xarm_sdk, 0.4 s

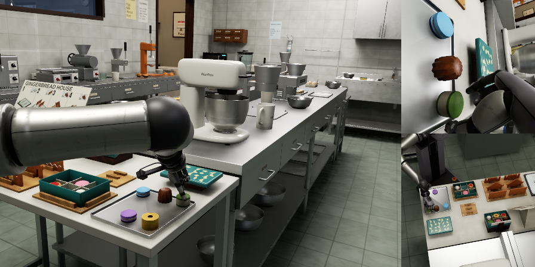R 504 -460 36, 3 -36 -93, 100 10 0, 35, tips 12 7 104, 12 72 105, 5 37 62, -8 34 55. Base. Camera -407 -485 441, 97 -2 -25, -1 -100 4
arm.set_servo_cartesian([504.3, -460.0, 35.7, -179.9, 21.5, 95.8])
arm.set_gripper_position(370)
arm.move_thumb(12.0, 6.6, 104.2)
arm.move_index(12.3, 72.1, 105.4)
arm.move_middle(5.3, 36.5, 62.0)
arm.move_ring(-8.3, 33.6, 55.1)
base.move(0.0, 0.0, 0.0)

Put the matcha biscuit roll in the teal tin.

arm.set_servo_cartesian([504.7, -461.0, 26.5, -180.0, 21.4, 95.8])
arm.set_gripper_position(374)
arm.move_thumb(12.1, 6.3, 104.2)
arm.move_index(12.3, 72.3, 105.4)
arm.move_middle(5.3, 36.5, 62.1)
arm.move_ring(-8.3, 33.6, 54.8)
base.move(-0.1, 0.0, 0.0)
